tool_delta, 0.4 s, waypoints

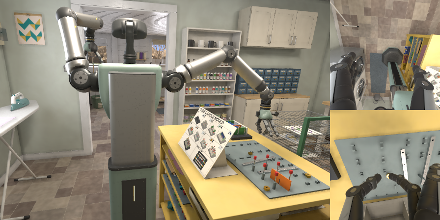R 627 445 1163, -1 100 -9, 22 -9 -97, 16, tips 0 -18 144, 23 100 131, 0 16 146, -23 102 129. L -513 69 1417, 0 100 0, 97 0 23, 126, tips 0 76 145, 23 -74 147, 0 -74 147, -23 -74 147. Base. Camera 1432, 1 26 96, 100 -3 0

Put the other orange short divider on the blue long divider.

R502506501501500500499t500500500i500504496m500499500r500500500 L491503495500501500500 B379500498
